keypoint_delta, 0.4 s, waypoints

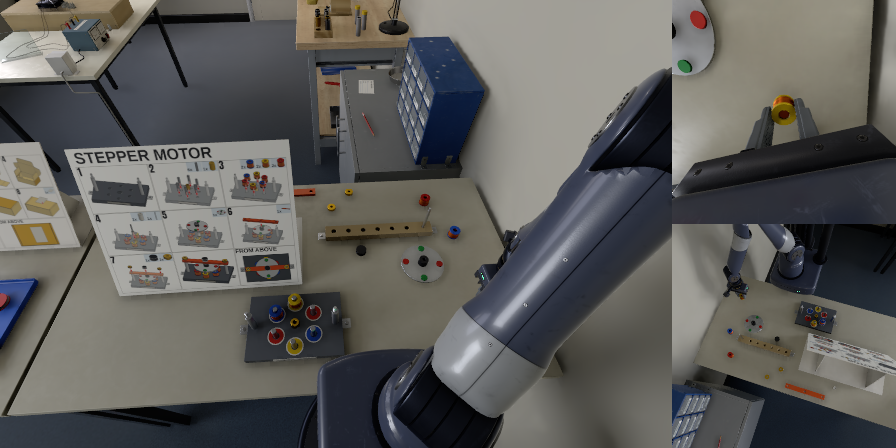R 370 694 306, 0 100 -1, 100 0 6, 30. Base. Head -3 53. Camera 758, 0 80 60, 100 0 0

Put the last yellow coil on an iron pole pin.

R408470502509500499489501498 B500500500 E500500
